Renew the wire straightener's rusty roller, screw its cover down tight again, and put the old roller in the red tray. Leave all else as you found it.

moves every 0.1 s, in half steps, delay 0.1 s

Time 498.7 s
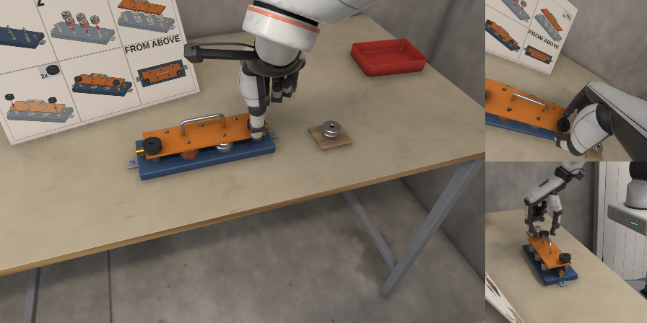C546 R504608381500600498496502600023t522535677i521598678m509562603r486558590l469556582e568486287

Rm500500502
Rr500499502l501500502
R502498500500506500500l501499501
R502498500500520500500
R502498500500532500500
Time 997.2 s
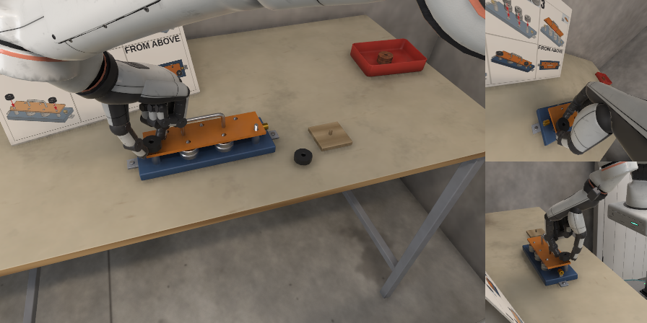C546 R456607367500600500554500584016t520540676i521592678m509564589r486560579l469560573e531509293

R502496500498534500500t503510498i501491498r499501500
R502496500500534498500
R502496500500534498500
R502496500500532500500
R504496501498530500500
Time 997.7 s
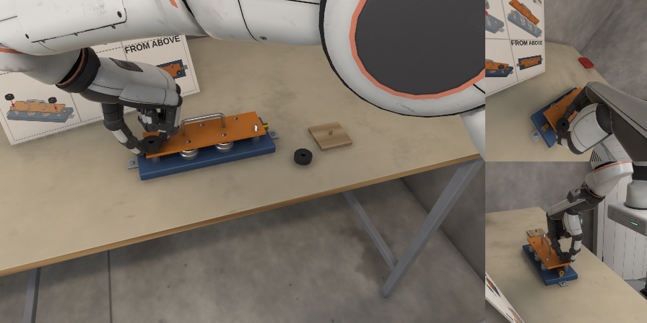C546 R456607367500600501577500564016t521541676i521592678m509564589r486561580l469560573e524519297

R504496501498526500500
R502496500500518500500
R502496500500510500500
hold
hold
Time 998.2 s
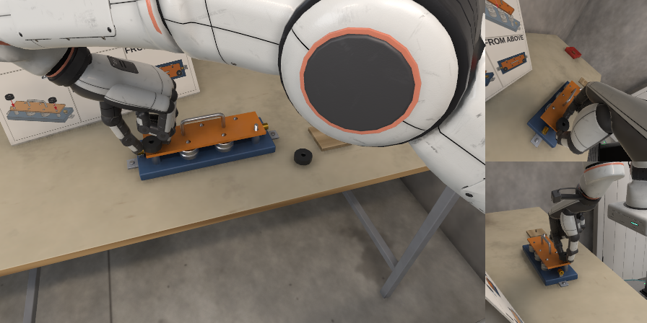C546 R456607367500600500590500544016t521541677i521592678m509564589r485561580l469560573e520527300

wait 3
R504494499
hold
hold
Rt502508498i501493498
Rt500503499i500498499
Rt500499500i500501500
Rt500499500i500501500
Rt500498500i500502500
Rt500498500i500503500
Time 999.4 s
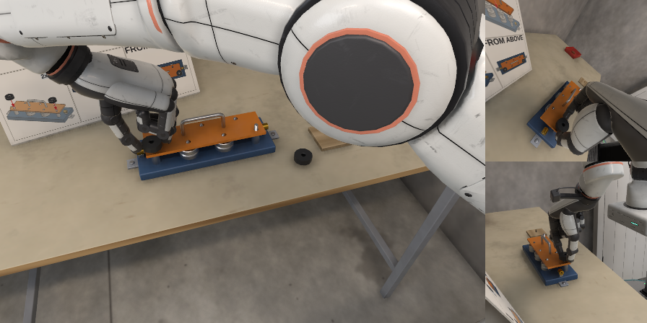C546 R456607368500600500590500544019t521539677i521594678m509564589r485561580l469560573e520527300

Rt500495500i500505500m500499502r500499502l500499502
Rt501496500m500500503r500498506l500500504
Rt501498500m500497511r500498505l500498505
Rm500497511r500498509l501497508
Rm500499509l502497505
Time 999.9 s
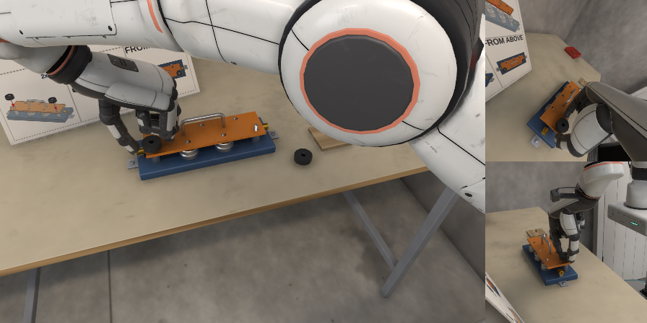C546 R456607368500600500590500544026t521534677i521599678m509563594r486559585l468559577e520527300

R504498499500496500500m500502505r500499507l501498504
R504498499500488500500m500500503r500500503l501500502
R502498500500474500500m500500503r500500502l500500502
R502498500500462500500m500500502r500500501
R503496497500454502500
